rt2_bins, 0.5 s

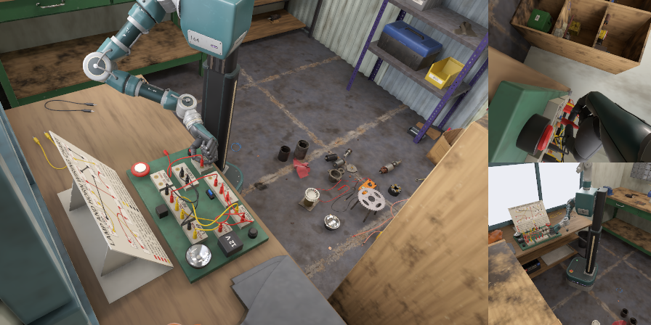R 375 176 846, 89 25 -39, -28 96 0, 0, tips 17 36 106, 19 56 108, 6 45 63, -10 43 56, -22 42 51. Base. Camera 1112 546 1791, -64 -19 -74, -43 89 14

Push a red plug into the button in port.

0 128 128 126 128 128 128 255 128 128 128 128 128 128 128 128 128 128 128 128 128 128 128 128 128 128
